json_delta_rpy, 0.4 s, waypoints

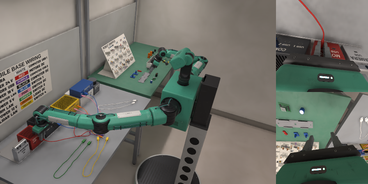R 436 -465 174, 39 13 -91, -32 95 0, 60. L 770 573 55, 11 0 -99, 0 100 0, 10. Base. Camera -151 1435 1178, 29 -80 -53, -92 -39 9

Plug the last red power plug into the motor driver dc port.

{"right": {"position": {"x": 0.2, "y": 0.1, "z": 0.6}, "rotation": {"roll": 0.0, "pitch": -0.1, "yaw": 0.0}}, "left": {"position": {"x": 0.3, "y": -1.0, "z": -0.1}, "rotation": {"roll": 0.0, "pitch": -0.5, "yaw": -0.5}, "grip": 0.23}, "base": {"forward": -0.1, "left": -0.1, "turn_left": 0.0}}
